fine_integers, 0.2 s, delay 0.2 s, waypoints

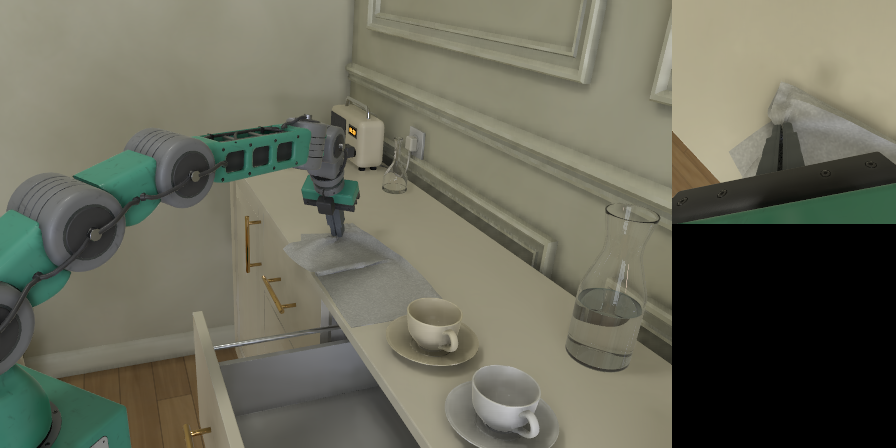R 832 -117 885, 47 4 -88, 10 -99 1, 2. Camera -287 -602 1418, 84 37 -39, 42 -91 4
83232,-11665,88519,-30253,-1616,-7567,194

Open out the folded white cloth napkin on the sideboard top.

83124,-11237,87492,-29814,-3084,-7464,2424
